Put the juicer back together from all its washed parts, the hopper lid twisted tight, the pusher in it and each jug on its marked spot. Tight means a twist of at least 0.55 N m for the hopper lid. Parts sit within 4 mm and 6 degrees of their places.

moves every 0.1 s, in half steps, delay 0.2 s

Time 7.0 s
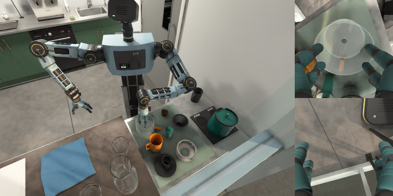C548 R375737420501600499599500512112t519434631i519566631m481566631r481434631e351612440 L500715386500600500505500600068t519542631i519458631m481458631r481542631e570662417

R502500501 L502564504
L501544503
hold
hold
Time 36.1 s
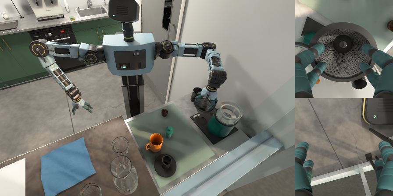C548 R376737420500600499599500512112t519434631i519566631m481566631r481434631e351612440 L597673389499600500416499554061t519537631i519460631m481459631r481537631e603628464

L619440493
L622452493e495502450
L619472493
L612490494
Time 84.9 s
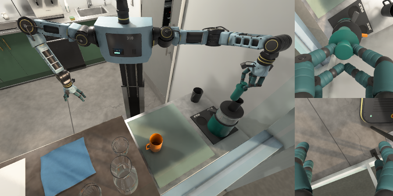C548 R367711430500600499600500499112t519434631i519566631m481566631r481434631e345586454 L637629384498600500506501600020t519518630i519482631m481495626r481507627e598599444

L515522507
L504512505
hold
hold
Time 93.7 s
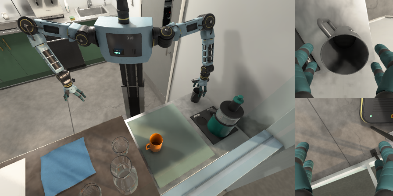C548 R367710430500600499600500499112t519434631i519566631m481566631r481434631e345586454 L612717457499600500486500599102t519559631i519441631m481442631r481559631e593592480

hold
hold
hold
Lt500489500i500512500m500511500r500488500
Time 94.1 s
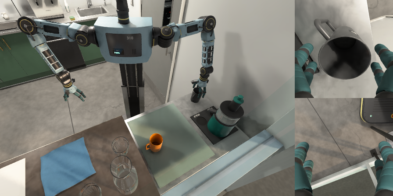C548 R367711430500600499600500499112t519434631i519566631m481566631r481434631e345586454 L612718457500600500486500599102t519559631i519441631m481442631r481559631e593592480

Lt500488500
Lt500489500i500512500m500511500r500488500
Lt500489500i500511500m500510500r500489500
Lt500490500i500510500m500510500r500490500
Lt500499500i500503500m500502500r500497500
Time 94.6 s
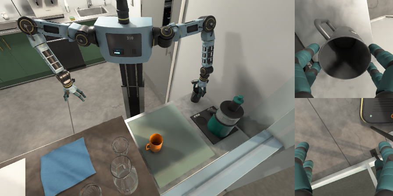C548 R367711430500600499600500499112t519434631i519566631m481566631r481434631e345586454 L612718457500600500486500599076t519546631i519454631m481453632r481546631e593592480

Lt500496500i500510500m500509500r500491500
Lt500490499i500519499m500517499r500484499
L498488499t500487500i500521499m500519499r500481499
L499466497e485482524
L497442482500506500500t500489500e479468530
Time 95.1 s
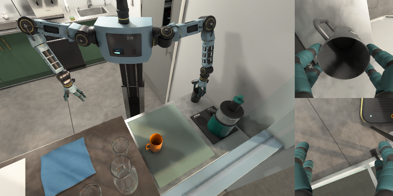C548 R367711430500600499600500499112t519434631i519566631m481566631r481434631e345586454 L612718457500600500486500599070t519543631i519457631m481457632r481542631e593592480

L492424455500518500500e479460527
L474424428500534500500e487462510
L454438406500548500500e497474493
L437460396500556500500e509490477
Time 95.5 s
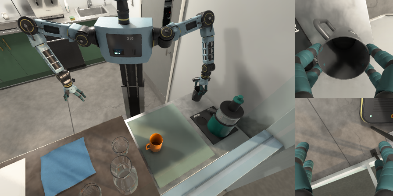C548 R367710430500600499600500499112t519434631i519566631m481566631r481434631e345586454 L611707451500600500494500600070t519543631i519457631m481457632r481542631e590586484

L429480393500562500500e519508465
L433498395500562500500e528524451
L443514394499560502500e532538437
L464528394497556501500e532550426
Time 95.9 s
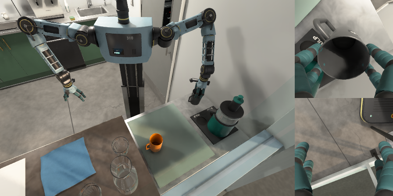C548 R366711430500600499600500499112t519434631i519566631m481566631r481434631e345586454 L600702434500600501529499596070t519543631i519457631m481457632r481542631e593586479

L493540397497554501500e529556419
L519546408497544501500e523556420
L537544421500532500500e516550428
L542536444498518499500
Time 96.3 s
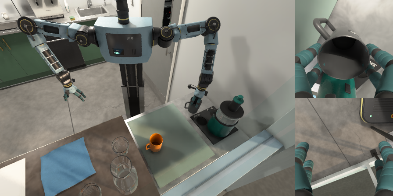C548 R367711430500600499600500499112t519434631i519566631m481566631r481434631e345586454 L597708416500600501558500582070t519543631i519457631m481457632r481542631e598595465

L535526463498508499500
L525516482
L513506494
hold
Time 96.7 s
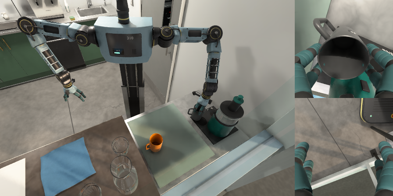C548 R367711430500600499600500499112t519434631i519566631m481566631r481434631e345586454 L603714407500600500564500577070t519543631i519457631m481457632r481542631e599600457

hold
hold
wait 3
L498498503
hold
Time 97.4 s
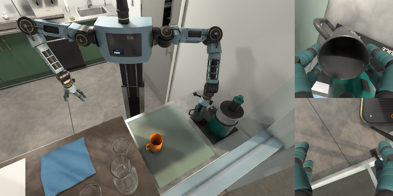C548 R367711430500600499600500499112t519434631i519566631m481566631r481434631e345586454 L603714407500600500564500577070t519543631i519457631m481457632r481542631e599600457

hold
hold
L509500496
L518502490499500497500
L526502481496500495500
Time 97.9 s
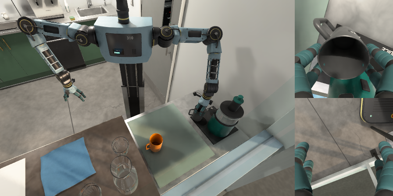C548 R367711430500600499600500499112t519434631i519566631m481566631r481434631e345586454 L604714407500600500564500577070t519543631i519457631m481457632r481542631e599600457

L530502478494500494500
L528500477494500494500
L523500481496500495500
L517502484
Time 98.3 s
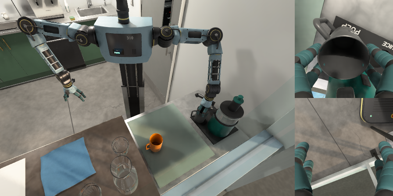C548 R367711430500600499600500499112t519434631i519566631m481566631r481434631e345586454 L608715404503600498564500577070t519543631i519457631m481457632r481542631e599602455

L511504490498500496500
L506508494
L503510499
L501508503500500500500
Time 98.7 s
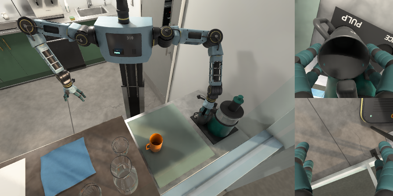C548 R367711430500600499600500499112t519434631i519566631m481566631r481434631e345586454 L611716401505600497564500577070t519543631i519457631m481457632r481542631e599603453

L501504503501500503500
L503504502502500504500
L506504499506500506500
L507504497506500506500
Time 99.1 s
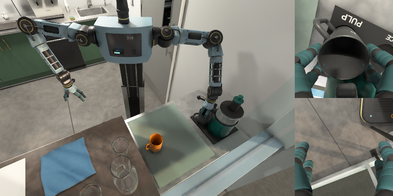C548 R367711430500600499600500499112t519434631i519566631m481566631r481434631e345586454 L611717401504600497564500577070t519543631i519457631m481457632r481542631e599603452

L505504496506500506500
L504504498
hold
hold
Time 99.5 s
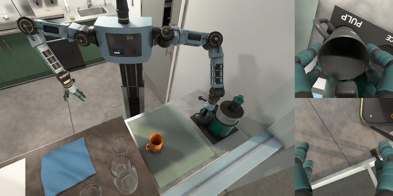C548 R367711430500600499600500499112t519434631i519566631m481566631r481434631e345586454 L612717400500600500564500577070t519543631i519457631m481457632r481542631e599605450

hold
hold
L500500500
hold
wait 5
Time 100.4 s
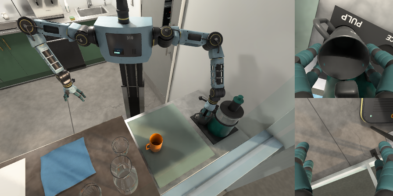C548 R367711430500600499600500499112t519434631i519566631m481566631r481434631e345586454 L612717400500600500564500577071t519543631i519456632m481457632r481543631e599605449

hold
Lt500492500i500514500m500512500r500488500
Lt500498500i500504500m500503500r500496500
L502504501t500501500i500499500m500499500r500501500
Lt500503500i500497500m500497500r500503500
Lt500505500i500495500m500495500r500506500
Lt500514500i500486500m500486500r500515500
Lt500512500i500488500m500488500r500513500
Lt500507499i500492499m500492499r500508499
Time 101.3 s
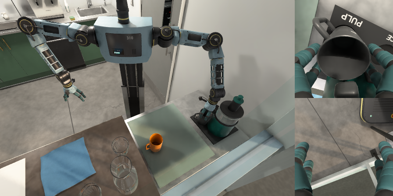C548 R367711430500600499600500499112t519434631i519566631m481566631r481434631e345586454 L613718400500600500564500577083t519550632i519451632m481451632r481549632e599605449

hold
hold
L498494503
L496476502
L491460506
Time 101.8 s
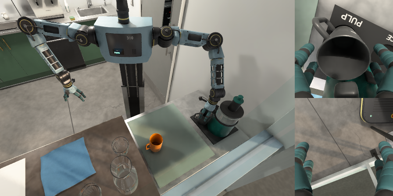C548 R367711430500600499600500499112t519434631i519566631m481566631r481434631e345586454 L613718400500600501564500577098t519557631i519443631m481443631r481557631e599605449

L481456516
L467464531
L453476542
L444484545
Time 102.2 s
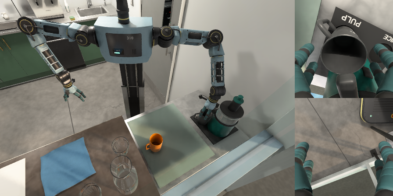C548 R367711430500600499600500499112t519434631i519566631m481566631r481434631e345586454 L611712402500600500564499577098t519557631i519443631m481443631r481557631e599601455

L432486531501498503500
L420482512501494503500
L404478484501482503500
L395474461500468500500
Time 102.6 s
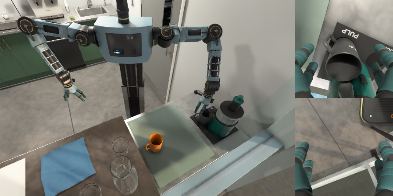C548 R367711430500600499600500499112t519434631i519566631m481566631r481434631e345586454 L601709408500600500564500577098t519557631i519443631m481443631r481557631e599597460

L394478444500450500500
L399482435500438500500
L405484432499430502500
L409484430499428502500
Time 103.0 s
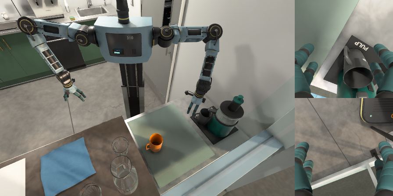C548 R366711430500600499600500499112t519434631i519566631m481566631r481434631e345586454 L583705401500600500546499589098t519557631i519443631m481443631r481557631e599600455

L409482430499428502500
L407482426500428500500
L407484426500428500500
L407486426500428500500e476532413
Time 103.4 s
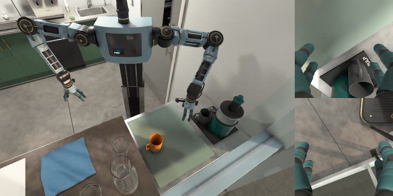C548 R367711430500600499600500499112t519434631i519566631m481566631r481434631e345586454 L567702389500600500505500600098t519557631i519443631m481443631r481557631e598606444

L411488427499428502500e468530410
L414488426497428501500
L414488426498428499500
L414486426498428499500
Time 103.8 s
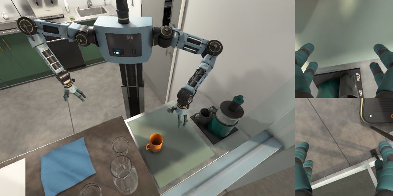C548 R366711430500600499600500499112t519434631i519566631m481566631r481434631e345586454 L551700376499600501463499593098t519557631i519443631m481443631r481557631e593612428

L413488428500428500500
L412492425499432502500
L410496421497440501500
L411502419497450501500
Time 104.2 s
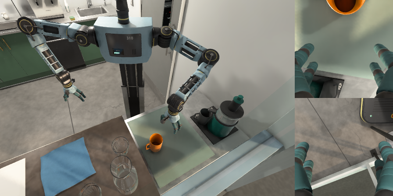C548 R366711430500600499600500499112t519434631i519566631m481566631r481434631e345586454 L537698363500600501428499569098t519557631i519443631m481443631r481557631e584617414

L420510427497466501500e420520432
L437518442497482501500
L459520463497492501500
L479520480
